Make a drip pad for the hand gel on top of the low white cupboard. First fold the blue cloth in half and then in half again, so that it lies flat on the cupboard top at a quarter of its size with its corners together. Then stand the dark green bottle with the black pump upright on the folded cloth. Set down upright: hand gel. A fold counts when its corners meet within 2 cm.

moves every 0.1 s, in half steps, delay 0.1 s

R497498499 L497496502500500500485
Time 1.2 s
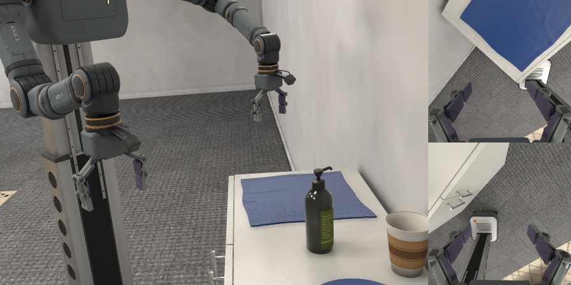C517 R445590454500600500426500433106e390547513 L537595602500600500426500433106e499499663

L491498484500494500500
L485502453500486500500
L476506424500478500477
L470508402499472498500
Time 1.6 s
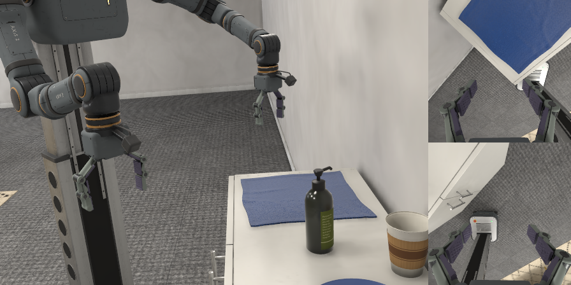C517 R445590454500600500426500433106e390547513 L535596595499600500431499427086e492516660

L468508390501470497475
R497500499 L466508383501468497500
L466508383502468499476
L465508384500466500500
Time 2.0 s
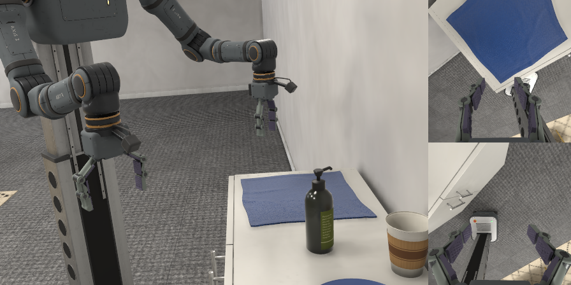C517 R445590454500600500426500433106e390547513 L530598575500600500447500415056e480542639

L466508386500466500478
L466508386499468498500
R497498502 L466508386501468497500
L466508386501468497500
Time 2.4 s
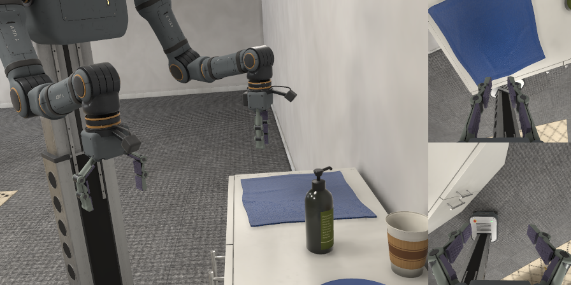C517 R445590454500600500426500433106e390547514 L524600553500600500466500406034e470552613

L468508387499468498500
L468508387499468498500
L469508389499468498500
L469508389499468498500
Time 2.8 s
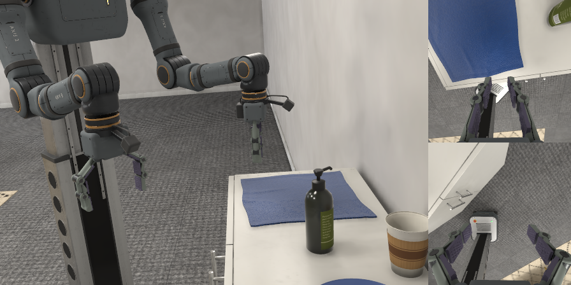C517 R444590454500600500426500433106e390547514 L519602532500600501487501401034e464550592

L469508396499470498500
L479504429497478499500
hold
hold
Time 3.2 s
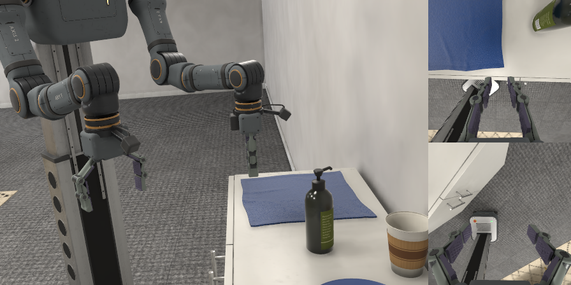C517 R444591454500600500426500433106e390547514 L515603517500600501501501400034e463546580

hold
L500500504
hold
R498502501 L498502501
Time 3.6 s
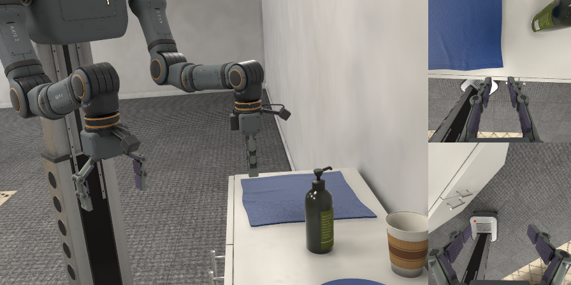C517 R444590454500600500426500433106e390547514 L515603517500600500501500400034e463546580

R498514501e502514496 L498514501e502512496
R499530503e502530496 L499530503e502530496
R499546503e502544496 L499546503e502544496
R499558503e502548499 L499558503e503546498
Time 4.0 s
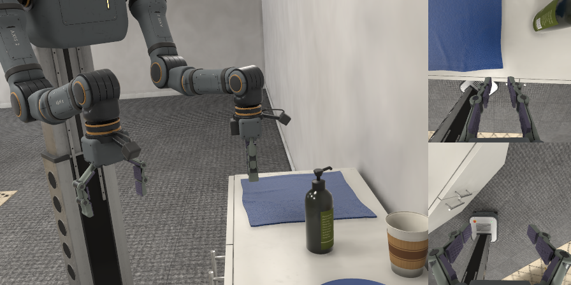C517 R444596454500600500426500433106e390552514 L515608517500600500501500400034e463551580

R498554501e501546497 L498556501e503546498
R498548501e501546497 L498548501e502546496
R498544501e502546496 L498542501e502546496
R499546503e503546498 L499546503e502546496
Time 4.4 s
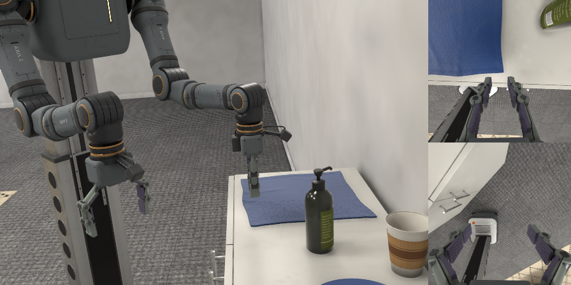C517 R444606454500600500426500433106e390561514 L515619517500600500501500400034e463560580

R499546503e503546498 L499546503e503546498
R499544503e502546496 L499544503e502546496
R499536503e502546496 L498534501e502546496
R498520501e502534496 L498520501e502534496
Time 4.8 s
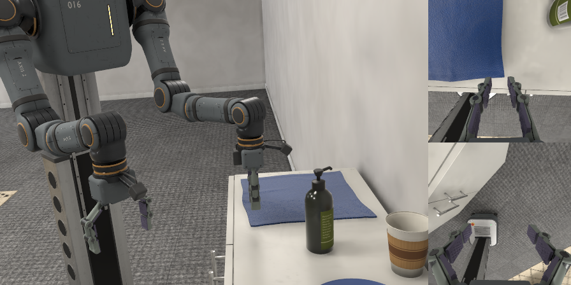C517 R444614454500600500426500433106e390570514 L515627517500600500501500400034e463569581

R498506501
hold
hold
L499500503
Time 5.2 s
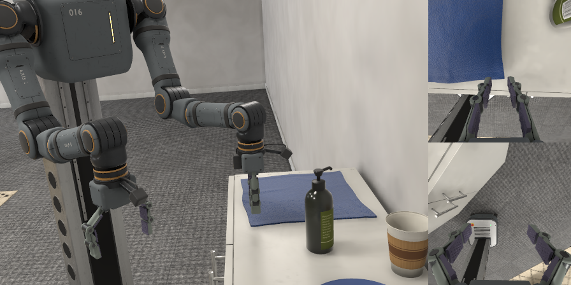C517 R444615454500600500426500433106e390572514 L515628517500600500501500400034e463571580

hold
hold
L499518503500492500500
L498546505502480499500
L498558505502480499500
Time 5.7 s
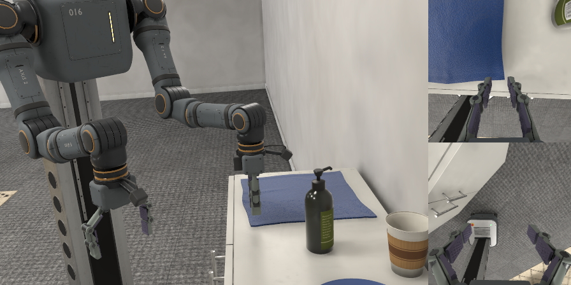C517 R444615454500600500426500433106e390572514 L515632517500600500506500400034e463571580

L499552503499488498500
L499530503
hold
L498502504
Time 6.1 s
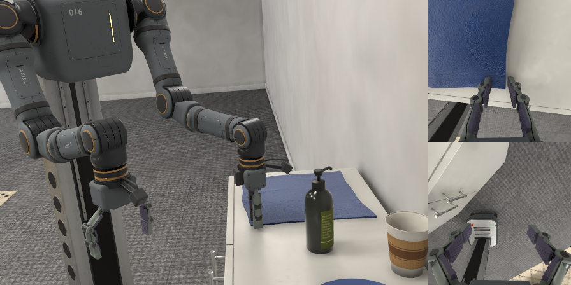C517 R444615454500600500426500433106e390572514 L515639518501600500512500401034e464571581

hold
hold
L498508501
L498510501
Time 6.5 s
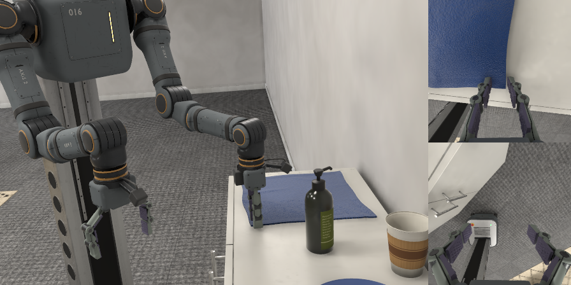C517 R444615454500600500426500433106e390572513 L515639518501600500512500401034e464571581

L499512503
hold
hold
L498510501
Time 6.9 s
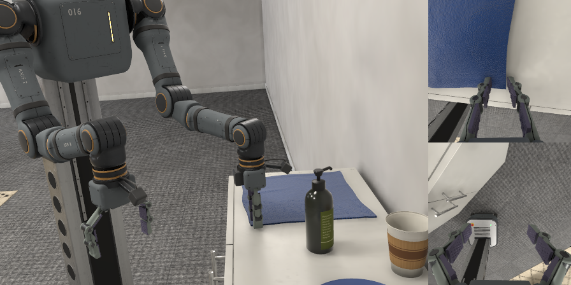C517 R444615454500600500426500433106e390572513 L515639518501600501512501401034e464571580

hold
L498510501498500501492
L498508505
L498506508498500501490
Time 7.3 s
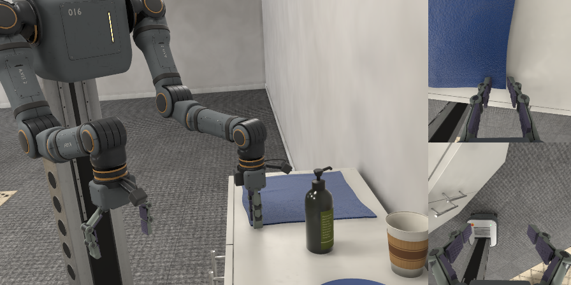C517 R444615454500600500426500433106e390572513 L515639518501600501512501401027e464571580

L498506508497500499492
L497506511497500499490
L497506511
L497506511498500501494
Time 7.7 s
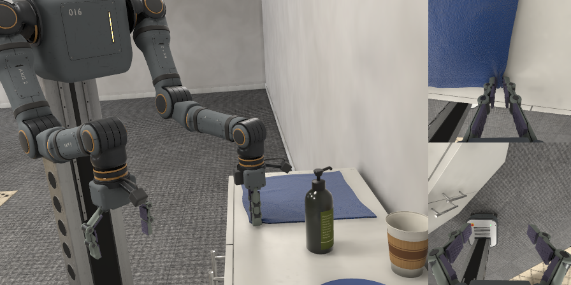C517 R444615454500600500426500433106e390572513 L515639519501600500512500401014e463572582

L497506511
L497506511500500500495
L497506511
L497504511
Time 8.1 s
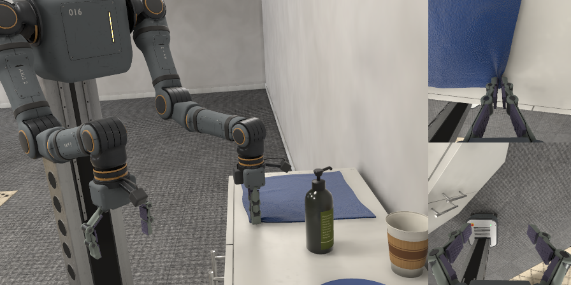C517 R444615454500600500426500433106e390572513 L515639520501600500512500401005e463573583

hold
hold
hold
L499502507
L497486515500500500500
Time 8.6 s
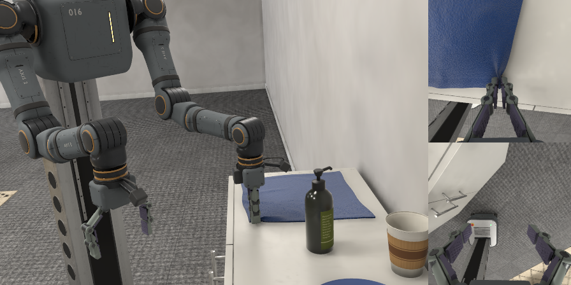C517 R444615454500600500426500433106e390572513 L515639521501600500512500401005e462573583

L498464524497502499500
L500446532
L498436538496502500500
L499430547496502500500
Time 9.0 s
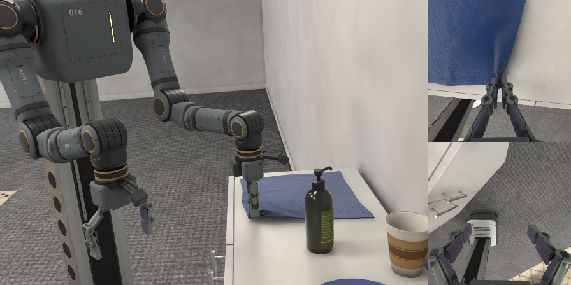C517 R444615454500600500426500433106e390572514 L515632525502600498511498401005e460575589

L498424554495502498500
L499418563495504498500
L500416569
R499498503 L499422579497504499500
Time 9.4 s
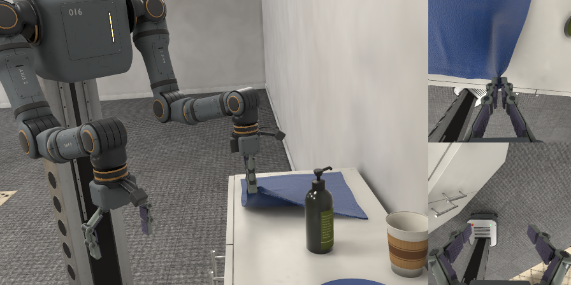C517 R444615454500600500426500433106e390572513 L515618535503600494510494401005e459578599

L499434588497502499500
L499456599496502500500
L501474607498504501500
L499492613
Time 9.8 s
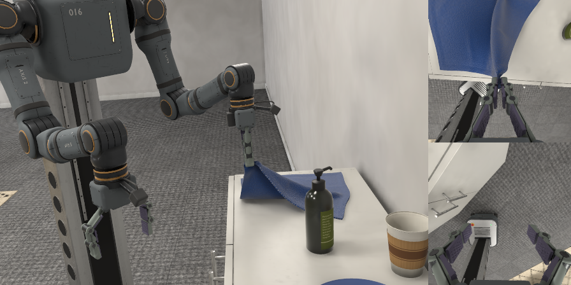C517 R444615454500600500426500433106e390572513 L515608551504600491508491401005e466577621

L498504607504504502500
L497506573
L496502534
hold
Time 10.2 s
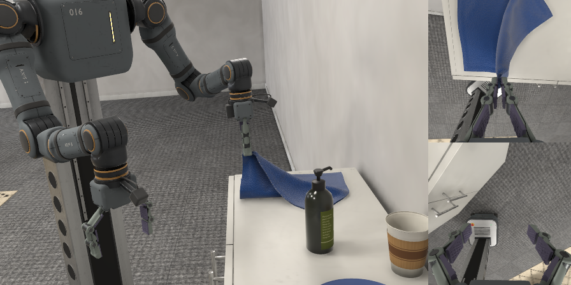C517 R445615455500600500426500433106e390572513 L515608568503600492507492401005e475568643

hold
L498498501
hold
hold
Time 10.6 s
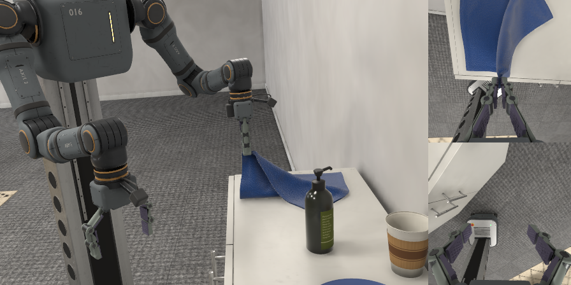C517 R444615454500600500426500433106e390572513 L514608568503600493507493400005e476567643

hold
L499516523503506501500
L501534546505512502500
L502554561506512503500
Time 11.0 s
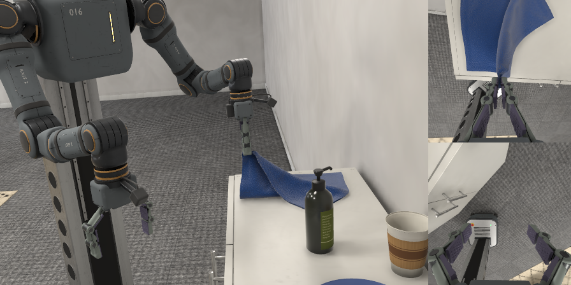C517 R445615454500600500426500433106e390572514 L515610570503600494505494400005e477565647

L501560564505508502500
L499566560504506502500
L497564557500506500500
L498562549
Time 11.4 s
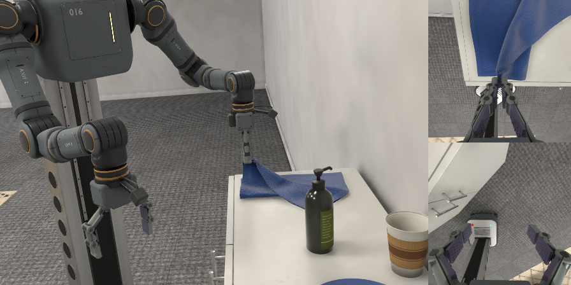C517 R445615454500600500426500433106e390572513 L515622581500600497499497400005e477558656

L499558542497504499500
L499552535498504501500
L497544527
L496528518499504498500
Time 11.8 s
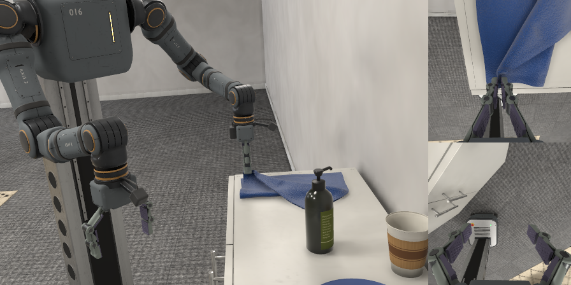C517 R445615454500600500426500433106e390572513 L515633589500600496497496400005e474557660

L498512508499502498500
hold
hold
hold
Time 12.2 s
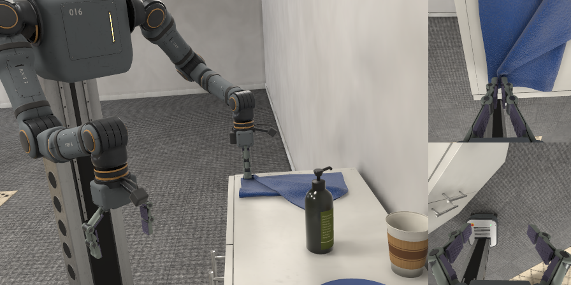C517 R445615454500600500426500433106e390572513 L515636590500600495496495400005e474557660

hold
L497496499
L496494500
hold
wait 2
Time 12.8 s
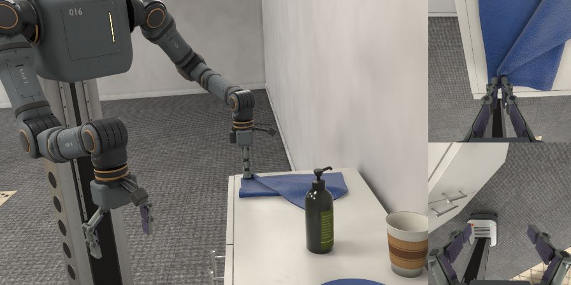C517 R445615454500600500426500433106e390572513 L515635590500600495496495400005e474556660

L498498501500500500523
L498498504
L498498508
L498498513
L499498519
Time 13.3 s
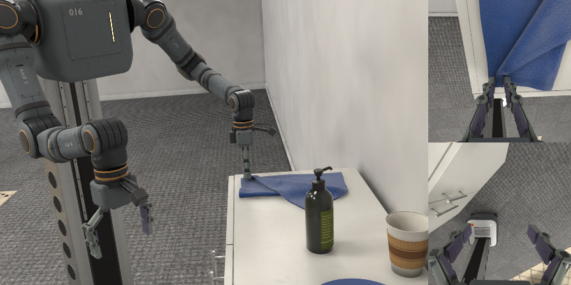C517 R445615454500600500426500433106e390572513 L515635591500600495496495400028e475555661

L500496525
L500494528
L499486523500502500500
L502476508502516499500
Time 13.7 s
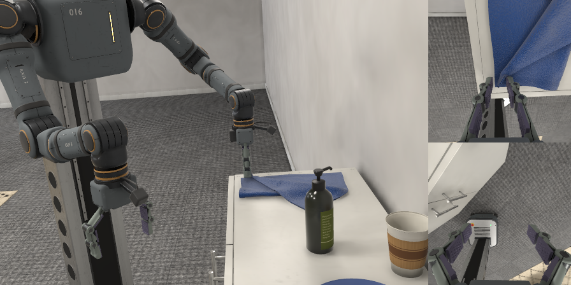C517 R445615454500600500426500433106e390572513 L515635596500600495496495400028e479547665

L509468488501530497503
L521468463501538497500
L531474446501540497504
L541482426501540497500
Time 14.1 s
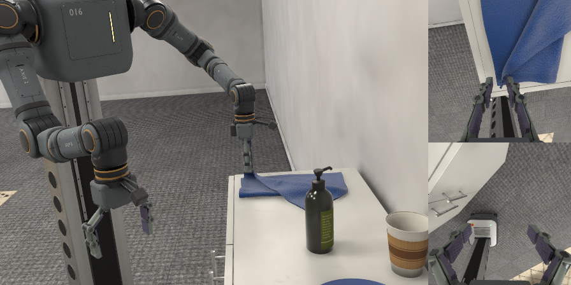C517 R445615454500600500426500433106e390572513 L518630592501600496478496403032e481550662

L547488412500540496500
L552494402500538496500
L554498396500538496500
L556500395502536495500
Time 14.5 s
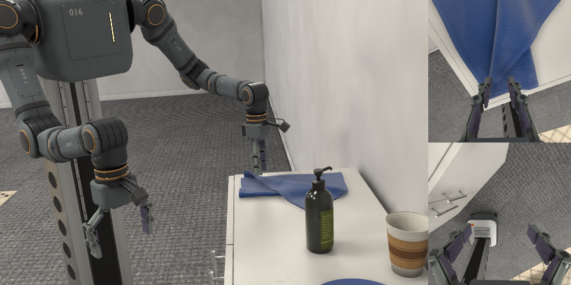C517 R445615454500600500426500433106e390572514 L528628576501600495454496411032e477568640

L556502395502536495500
L556502395502534495500
L556502395500534496500
L557500397500534496500
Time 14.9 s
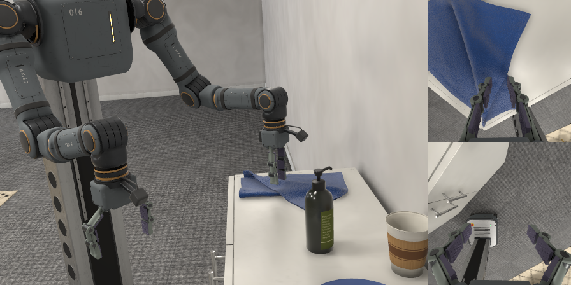C517 R445615454500600500426500433106e390572514 L539629557501600495435497424032e480573613

L558500396502534495500
L559498398502536495500
L553496403502536495500
L535496436500524496500
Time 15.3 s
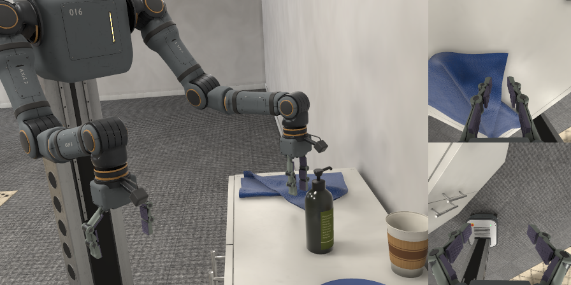C517 R445615454500600500426500433106e390572514 L550630537501600496419499441032e488564590

L516496471
L502498496498502497500
L499496503
hold
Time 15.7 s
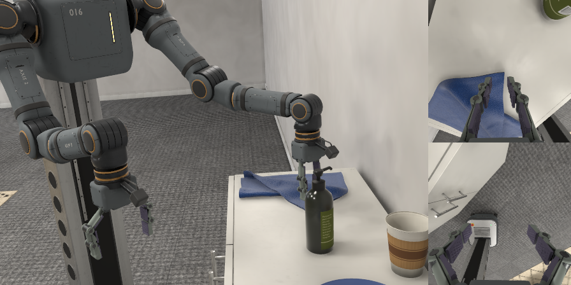C517 R444615454500600500426500433106e390572514 L553629531502600496415500448032e490561586

L499502503
L498524504503508501500
L497546506505516502500
L495550507504514502500
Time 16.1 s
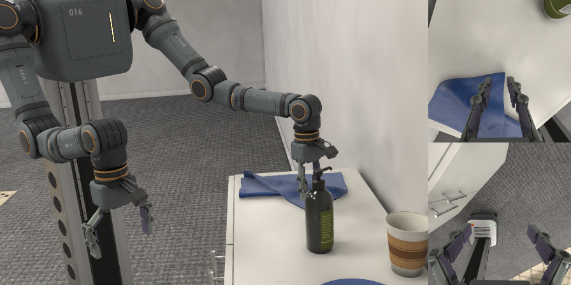C517 R444615454500600500426500433106e390572514 L553632531502600496413500450032e491559584

L497540506500508500495
L500522504499502498500
L503508505499500498488
L503504505
